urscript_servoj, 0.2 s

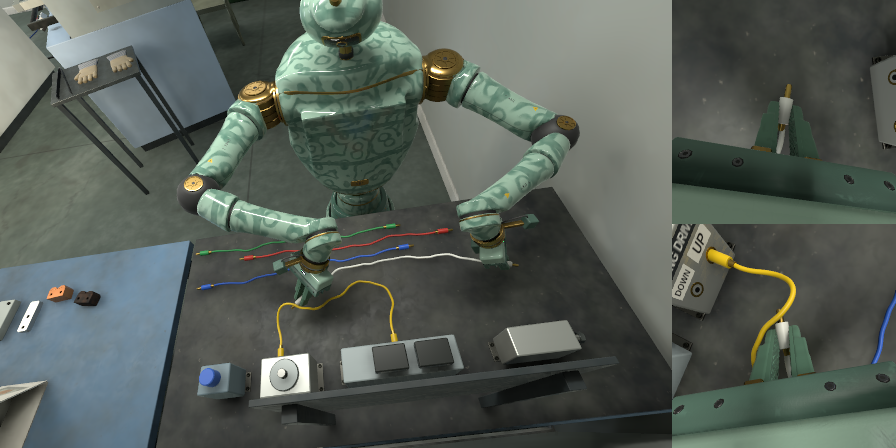R joints 99 30 -104 103 101 -117 -12, 536 -199 70, 31 -41 -86, -80 -60 -1, 13. L joints 85 47 -86 106 106 -134 -3, 511 319 71, 16 47 -87, 95 -32 0, 13. Torso joints 296. Base. Camera 826 -45 809, -56 -5 -83, 9 99 -12
servoj([1.7250, 0.5235, -1.8104, 1.7910, 1.7673, -2.0479, -0.2128]) # right
rq_move(225) # right
servoj([1.4915, 0.8246, -1.5003, 1.8509, 1.8444, -2.3414, -0.0511]) # left
rq_move(225) # left
set_torso([0.296])
set_base([0.000, 0.000, 0.0000])

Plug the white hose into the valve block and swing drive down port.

servoj([1.6922, 0.5505, -1.7445, 1.7605, 1.6721, -1.9926, -0.4190]) # right
rq_move(255) # right
servoj([1.4552, 0.7358, -1.4164, 1.7635, 1.7069, -2.2664, -0.2907]) # left
rq_move(255) # left
set_base([0.000, 0.000, 0.0001])
